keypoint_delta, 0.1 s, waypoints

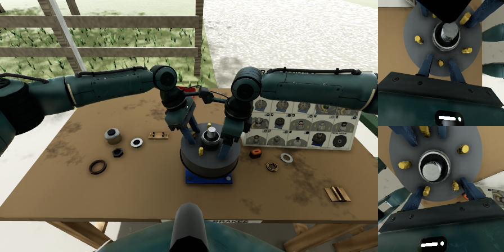R 113 401 340, -8 100 3, 30 0 95, 92. L 16 399 369, 40 91 -12, -31 1 -95, 39. Base. Head 0 44. Camera 1338, 0 70 72, 100 0 0

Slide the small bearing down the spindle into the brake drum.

R500497500498500494501501502 L500497501495500480505501516 B500500500 E502498
